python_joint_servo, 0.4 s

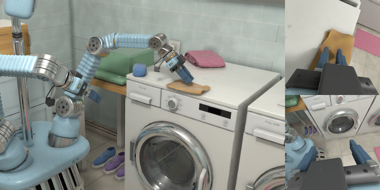R joints -26 12 -14 75 33 87 -78, 470 -60 78, 0 77 -64, 100 0 0, 94. L joints 11 9 2 73 -23 50 4, 608 446 39, 69 18 -70, 25 -97 0, 24. Torso joints 238. Camera 1328 -875 545, -56 75 -37, 80 61 3
right.servo_j([-0.452, 0.217, -0.249, 1.308, 0.570, 1.511, -1.367])
right.gripper.move(0.094)
left.servo_j([0.191, 0.156, 0.037, 1.266, -0.407, 0.864, 0.073])
left.gripper.move(0.024)
torso.move(0.238)

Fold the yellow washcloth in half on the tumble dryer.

right.servo_j([-0.453, 0.216, -0.249, 1.309, 0.569, 1.509, -1.367])
left.servo_j([0.196, 0.142, 0.036, 1.305, -0.400, 0.846, 0.070])
